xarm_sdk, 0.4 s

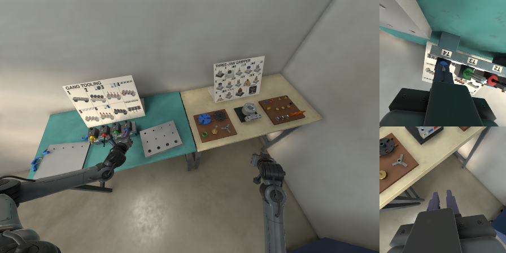R 529 -294 983, 60 -11 -79, -4 -99 11, 20. L 480 502 957, 83 38 -40, -46 88 -12, 5. Base. Head 15 60. Camera 224 17 1675, 49 13 -86, 26 -97 0
right.set_servo_cartesian([528.7, -293.8, 982.6, 172.1, -37.2, 2.5])
right.set_gripper_position(184)
left.set_servo_cartesian([479.5, 502.1, 956.9, -164.0, 65.1, -138.1])
left.set_gripper_position(43)
base.move(0.0, 0.0, 0.0)
head.move(14.9, 59.5)

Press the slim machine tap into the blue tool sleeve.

right.set_servo_cartesian([531.4, -294.1, 983.8, 172.1, -37.3, 2.5])
left.set_servo_cartesian([487.3, 496.0, 956.7, -162.3, 65.7, -137.9])
left.set_gripper_position(0)
base.move(0.1, -0.1, 0.0)
